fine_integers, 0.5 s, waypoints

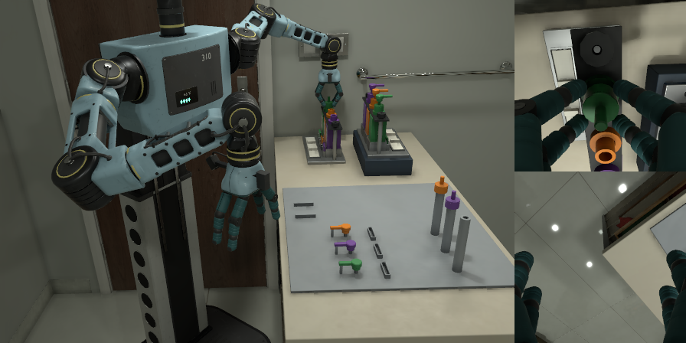R 471 -230 247, 0 0 -100, 0 100 0, 112, tips 19 -66 131, 19 66 131, -19 66 131, -19 -66 131. L 69 736 174, 1 0 -100, 83 56 0, 22, tips 18 19 131, 19 -19 131, -19 -19 131, -19 19 131. Base. Camera 984 -803 720, -58 69 -43, 78 63 -4
47079,-23021,24711,-2,-31394,22,11170,1857,-6586,13115,1857,6571,13121,-1857,6571,13121,-1857,-6571,13121,6906,73639,17397,14797,27665,47,2183,1841,1871,13097,1857,-1932,13065,-1857,-1911,13092,-1857,1945,13098,0,0,0

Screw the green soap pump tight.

47048,-23048,24724,0,-31397,-3,11170,1857,-6583,13117,1857,6567,13123,-1857,6567,13123,-1857,-6567,13123,6908,73601,17419,13768,28187,35,1548,1841,1371,13097,1857,-1532,13065,-1857,-1411,13092,-1857,1445,13098,0,-1,2
